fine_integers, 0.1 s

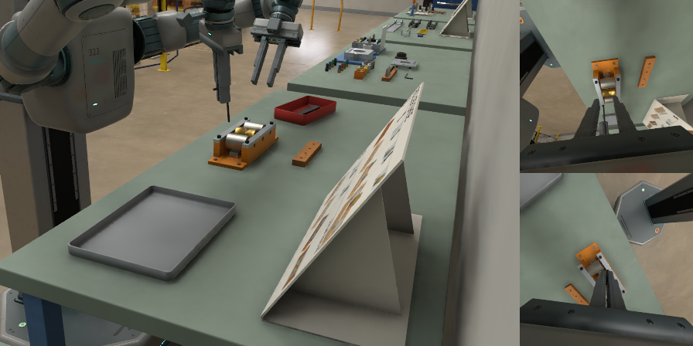R 477 -36 150, 0 17 -98, -77 62 11, 4. L 505 139 158, 0 -62 -78, 100 2 -2, 32. Base. Camera 986 -1113 467, -33 86 -39, 93 37 5
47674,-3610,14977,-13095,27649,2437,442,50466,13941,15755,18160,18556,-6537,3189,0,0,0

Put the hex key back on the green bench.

48482,-1873,14927,-18476,22621,3529,0,50265,11038,16476,17618,17671,-7239,3189,1,-2,-2
